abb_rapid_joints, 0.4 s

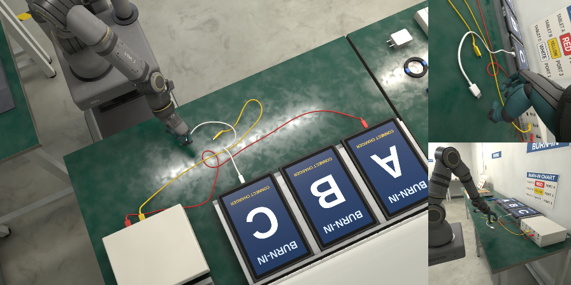R joints -5 17 27 137 -114 24 102, 411 151 836, 13 -28 -95, 89 46 -1, 16, tips 14 20 91, 14 59 91, 5 37 62. Torso joints 513. Base. Camera 903 149 2081, -33 7 -94, 40 91 -7
MoveAbsJ [-4.9,16.8,26.7,136.7,-113.7,24.2,102.3], vmax, fine, tool0;
g_MoveTo 15.6;
Set_thumb [13.5,19.6,90.6];
Set_index [14.1,58.9,91.4];
Set_middle [5.2,36.7,62.1];
Set_torso [513.0];
Set_base [0.0,0.0,0.0];

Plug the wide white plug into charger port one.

MoveAbsJ [0.4,22.7,30.4,137.4,-130.0,24.4,121.4], vmax, fine, tool0;
Set_thumb [13.6,19.6,90.6];
Set_index [14.2,58.6,91.2];
Set_middle [5.2,37.4,62.5];
Set_base [0.0,-0.2,0.0];
